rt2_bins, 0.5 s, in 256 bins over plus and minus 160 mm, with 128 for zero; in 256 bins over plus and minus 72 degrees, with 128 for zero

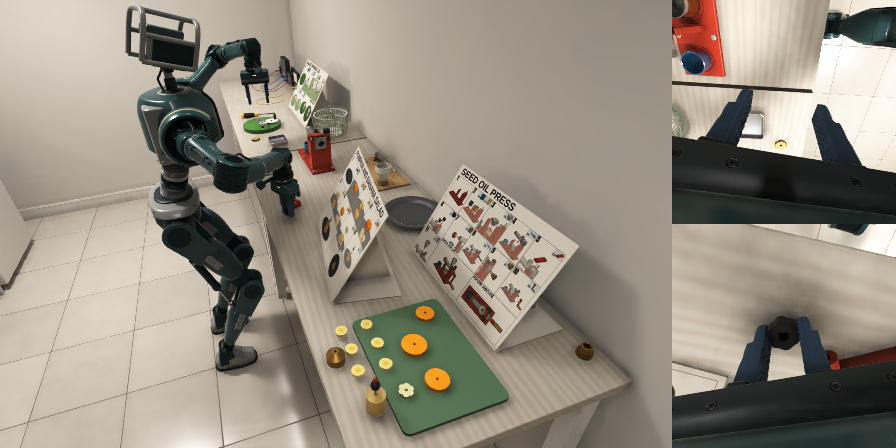R 314 -299 28, 0 0 -100, -37 93 0, 28. L 345 186 289, 0 0 -100, -98 20 0, 62. Base. Camera 82 -1529 785, 26 79 -55, 94 -35 -5

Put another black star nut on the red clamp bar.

0 128 127 141 128 128 128 203 128 128 128 128 128 128 112 128 128 128
